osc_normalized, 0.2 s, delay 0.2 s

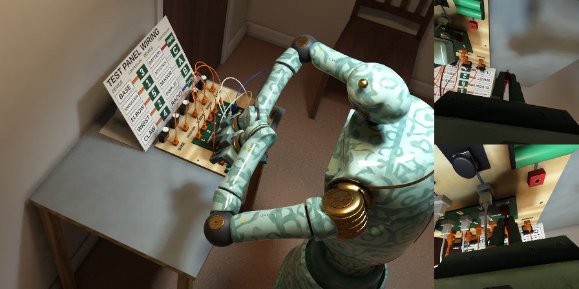R 572 -104 59, 61 0 -80, 1 100 0, 11. L 504 75 179, 59 1 -81, 0 100 1, 11. Base. Camera 181 1046 1433, 21 -62 -76, -91 -41 9

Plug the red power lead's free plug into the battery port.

[0.000, 0.000, -0.022, 0.000, 0.000, 0.000, 1.00, 0.000, 0.000, 0.000, 0.000, 0.000, 0.000, 1.00, 0.000, 0.000, 0.000]
